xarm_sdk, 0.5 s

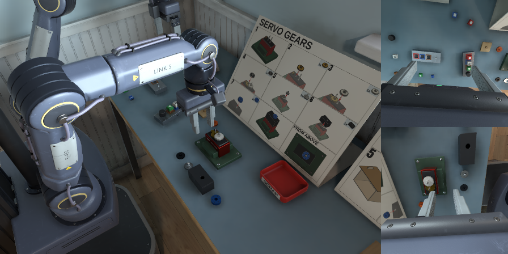R 425 -277 115, 0 -1 -100, -100 1 0, 35. L 512 47 208, 0 0 -100, 0 -100 0, 110. Base. Camera 128 -775 662, 33 64 -69, 85 -53 -8
right.set_servo_cartesian([424.6, -276.6, 115.4, -180.0, -0.3, -90.4])
right.set_gripper_position(269)
left.set_servo_cartesian([511.7, 47.5, 208.0, -179.9, 0.1, 0.0])
left.set_gripper_position(850)
base.move(0.0, 0.0, 0.0)

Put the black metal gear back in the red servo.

right.set_servo_cartesian([366.9, -246.3, 77.3, -179.7, -0.1, -90.4])
left.set_servo_cartesian([511.8, 47.4, 208.0, -179.9, 0.0, 0.0])
